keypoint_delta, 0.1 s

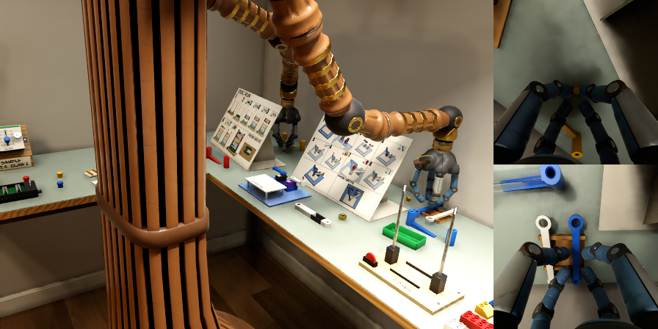R 651 598 1297, -1 100 0, 26 1 97, 34, tips 0 -27 179, 27 0 179, 0 27 179, -26 0 179. L 203 608 1891, 0 100 0, -77 0 -63, 24, tips 0 22 179, 22 0 179, 0 -22 179, -22 0 179. Base. Camera 652, 1 36 93, 100 -4 0

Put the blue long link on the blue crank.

R500502500499500497502500505t500500500i500500500m500500500r500500500 L500500500496500497503500503t500500500i500500500m500500500r500500500 B500500500
